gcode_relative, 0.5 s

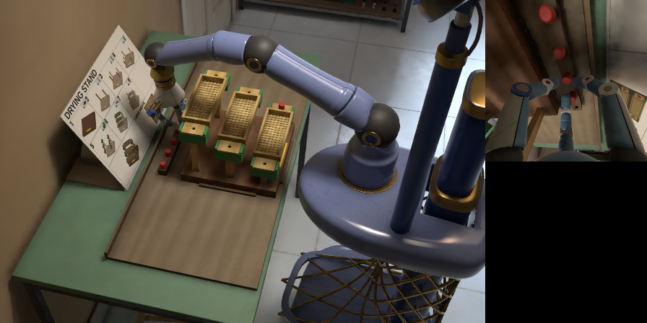R 649 -47 80, -13 -5 -99, 79 -61 -7, 26, tips 0 -21 147, 18 10 146, -18 11 147. Base. Camera -33 1188 1420, 24 -63 -74, -93 -36 0

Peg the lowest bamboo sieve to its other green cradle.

G91 G1 X-0.1 Y0.3 Z-22.5 A-0.5 B0.1 C-0.5 S26.1
